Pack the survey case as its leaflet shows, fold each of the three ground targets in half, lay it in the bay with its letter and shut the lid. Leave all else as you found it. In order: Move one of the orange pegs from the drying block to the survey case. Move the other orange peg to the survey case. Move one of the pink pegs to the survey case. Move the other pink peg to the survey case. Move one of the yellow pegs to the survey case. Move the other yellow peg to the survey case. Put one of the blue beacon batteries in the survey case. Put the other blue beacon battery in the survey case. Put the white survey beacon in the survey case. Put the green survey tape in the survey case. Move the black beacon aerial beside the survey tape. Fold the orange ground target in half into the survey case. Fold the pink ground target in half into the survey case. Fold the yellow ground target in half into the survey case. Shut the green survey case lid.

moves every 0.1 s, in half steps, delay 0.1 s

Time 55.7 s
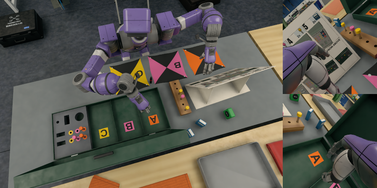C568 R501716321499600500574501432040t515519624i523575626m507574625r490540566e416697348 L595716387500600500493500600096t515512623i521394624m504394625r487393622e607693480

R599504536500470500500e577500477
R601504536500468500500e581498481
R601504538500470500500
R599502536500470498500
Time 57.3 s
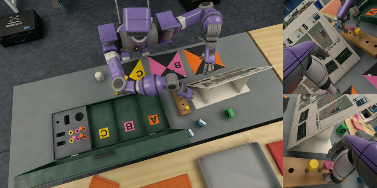C568 R560732339500600500597500477040t515519624i523575626m507574625r490540566e465703346 L595717387500600500493500600096t515512623i521394624m504394625r487393622e607693481

hold
R500500504t500505500i500494500m500495500
R500500506
Rt500505500i500493500m500495500
Rt500504500i500493500m500495500
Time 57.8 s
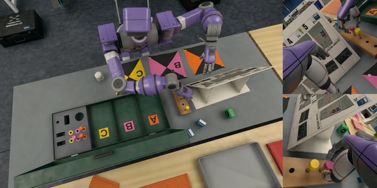C568 R560732340500600500597500477031t515523624i523569626m507570625r490540566e465703346 L595717387500600500493500600096t515512623i521394624m504394625r487393622e607693481

Rt500504500i500493500m500495500
Rt500504500i500493500m500495500
Rt500504500i500493500m500495500
Rt500504500i500493499m500495500
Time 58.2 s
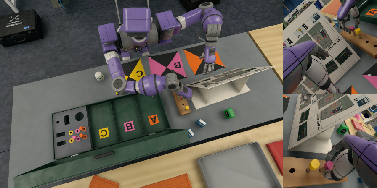C568 R560732340500600500597500477021t515527624i524562626m507564625r490540566e465703346 L595717387500600500493500600096t515512623i521394624m504394625r487393622e607693481

Rt500505500i500493499m500494500
Rt500503499i500497499m500498499
Rt501509498i499497499m500497498r500500499
Rt501515496i498495498m499495497r500500497
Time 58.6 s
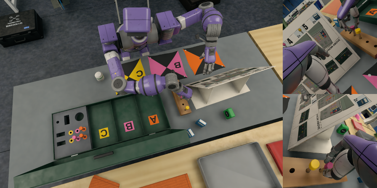C568 R560732340500600500597500477015t515528625i524556626m507561626r490540566e465703346 L595717387500600500493500600096t515512623i521394624m504394625r487393622e607693481

Rt501516495i498494497m499494497
Rt501516495i499492497m499492497r500500497
Rr500500497
hold
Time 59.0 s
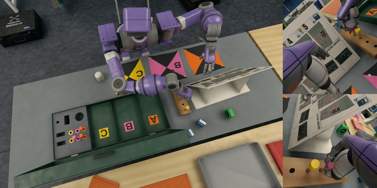C568 R560732340500600500597500477013t515531624i524556625m506561625r490540563e465703346 L595717387500600500493500600096t515512623i521394624m504394625r487393622e607693481

R498498500r500500497
R498486502
R498472502t502514496m500491496r500501497
R500452500
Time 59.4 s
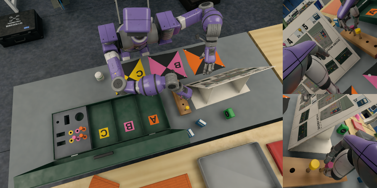C568 R560730340500600500597500477012t515531624i524555625m506561626r490540559e465701346 L595717387500600500493500600096t515512623i521394624m504394625r487393622e607693481

R496436498
R478428489500504500500r500501499
R455432478500510500500e468460493
R431446466500516500500e446468490
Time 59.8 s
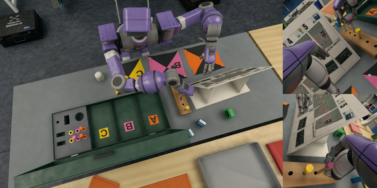C568 R558719339500600500597500476012t515531624i524555625m506561625r490541557e465696346 L595717387500600500493500600096t515512623i521394624m504394625r487393622e607693481

R417462463500520500500r500501499e430480489
R411472461500522500500
R409478461500524502500
R407480465500526500500
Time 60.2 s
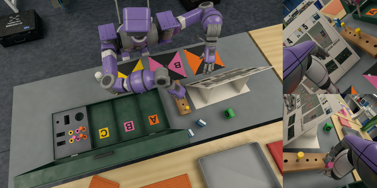C568 R540710331500600500592500461012t515531624i524555625m506561625r490543556e447691344 L595717387500600500493500600096t515512623i521394624m504394625r487393622e607693481

R403490469500528500500
R403496473500530502500
R403498475502532502500e420496511
R403498477502532502500
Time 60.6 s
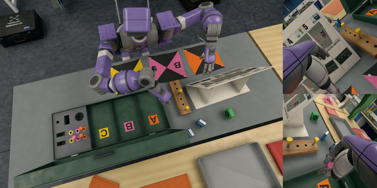C568 R519707324500600499582500442012t515531624i524555625m506561625r490543556e430692345 L595717387500600500493500600096t515512623i521394624m504394625r487393622e607693481

R403498475500532500500
R399496476500532500500
R399496476500532502500
R399496474500532502500
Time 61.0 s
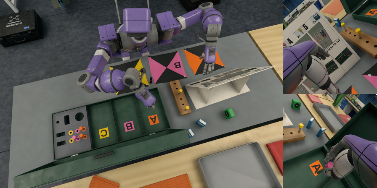C568 R499707319500600500566500425012t515531624i524555625m506561625r490543556e414692349 L595716387500600500493500600096t515512623i521394624m504394625r487393622e607693480

R403496473500530500500e435498532
R403498473500530500500e439496534
R401498474500532502500e441498536
R401498476502532502500
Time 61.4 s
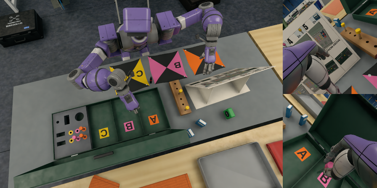C568 R478706314500600500548500412012t515531624i524555625m506561625r490543556e401693357 L595717387500600500493500600096t515512623i521394624m504394625r487393622e607693481

R399494476500532500500
R401498476500530500500
R399498474500532502500
R397498474500532502500
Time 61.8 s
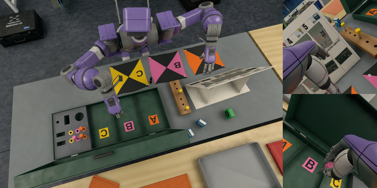C568 R457706308500600500526500404012t515531624i524555625m506561625r490543556e391694364 L595717387500600500493500600096t515512623i521394624m504394625r487393622e607693481

R399498476500532500500
R403500477500532500500e469498533
R403500475500532502500e473496531
R401498472500530502500
